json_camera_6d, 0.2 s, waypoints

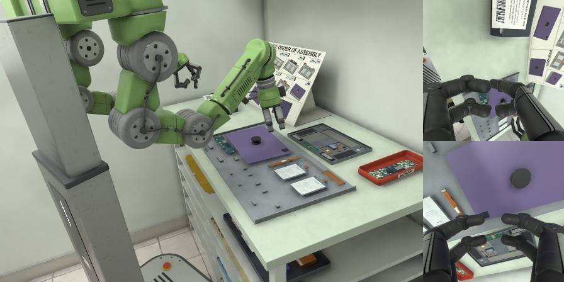R 214 -44 1036, 27 86 43, 2 -45 89, 22, tips 18 -19 131, 18 19 131, -18 19 131, -18 -19 131. L -69 -229 1279, 59 72 35, 79 -60 -9, 0, tips 0 0 147, 18 -11 108, -18 -11 108, -18 11 109. Base. Camera 540, -12 -89 -45
{"right": {"position": [0.214, -0.044, 1.036], "rotation": [-0.962, 0.232, 0.141, 0.023, -0.450, 0.893], "gripper": 0.022, "thumb": [0.018, -0.019, 0.131], "index": [0.018, 0.019, 0.131], "middle": [-0.018, 0.019, 0.131], "ring": [-0.018, -0.019, 0.131]}, "left": {"position": [-0.069, -0.229, 1.279], "rotation": [-0.148, -0.336, 0.930, 0.793, -0.602, -0.091], "gripper": 0.000, "thumb": [0.000, 0.000, 0.147], "index": [0.018, -0.011, 0.108], "middle": [-0.018, -0.011, 0.108], "ring": [-0.018, 0.011, 0.109]}, "base": [0.000, 0.000, 0.000]}

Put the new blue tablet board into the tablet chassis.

{"right": {"position": [0.183, -0.048, 1.058], "rotation": [-0.966, 0.260, 0.006, -0.112, -0.437, 0.893], "gripper": 0.022, "thumb": [0.018, -0.019, 0.131], "index": [0.018, 0.019, 0.131], "middle": [-0.018, 0.019, 0.131], "ring": [-0.018, -0.019, 0.131]}, "left": {"position": [-0.069, -0.229, 1.279], "rotation": [-0.148, -0.336, 0.930, 0.793, -0.602, -0.091], "gripper": 0.000, "thumb": [0.000, 0.000, 0.147], "index": [0.018, -0.012, 0.108], "middle": [-0.018, -0.011, 0.108], "ring": [-0.018, 0.011, 0.109]}, "base": [0.000, 0.000, 0.000]}
